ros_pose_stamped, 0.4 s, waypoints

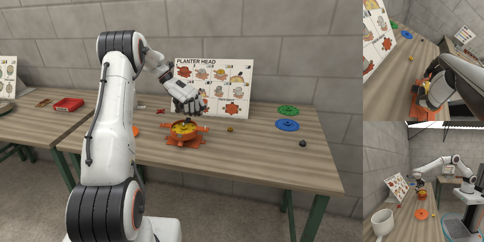R 706 -82 100, 3 -5 -100, -36 -93 4, 19, tips 24 38 155, 24 95 157, 9 62 106, -14 57 93, -31 55 85. Base. Camera -199 -204 627, 84 15 -52, 13 -99 -7
pose: {position: {x: 0.7061, y: -0.0822, z: 0.0999}, orientation: {x: 0.983, y: -0.183, z: 0.019, w: 0.023}}
gripper: {position: 0.0194}
thumb: {thumb_x: 0.0240, thumb_y: 0.0379, thumb_z: 0.1549}
index: {index_x: 0.0241, index_y: 0.0955, index_z: 0.1567}
middle: {middle_x: 0.0090, middle_y: 0.0619, middle_z: 0.1056}
ring: {ring_x: -0.0138, ring_y: 0.0568, ring_z: 0.0934}
little: {little_x: -0.0305, little_y: 0.0553, little_z: 0.0846}
base: {forward: 0.0000, left: 0.0000, turn_left: 0.000}

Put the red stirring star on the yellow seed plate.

pose: {position: {x: 0.6958, y: -0.0921, z: 0.1127}, orientation: {x: 0.958, y: -0.283, z: 0.033, w: 0.028}}
gripper: {position: 0.0213}
thumb: {thumb_x: 0.0239, thumb_y: 0.0367, thumb_z: 0.1550}
index: {index_x: 0.0241, index_y: 0.0963, index_z: 0.1567}
middle: {middle_x: 0.0090, middle_y: 0.0621, middle_z: 0.1051}
ring: {ring_x: -0.0138, ring_y: 0.0575, ring_z: 0.0930}
little: {little_x: -0.0303, little_y: 0.0552, little_z: 0.0846}
base: {forward: 0.0001, left: 0.0001, turn_left: 0.000}
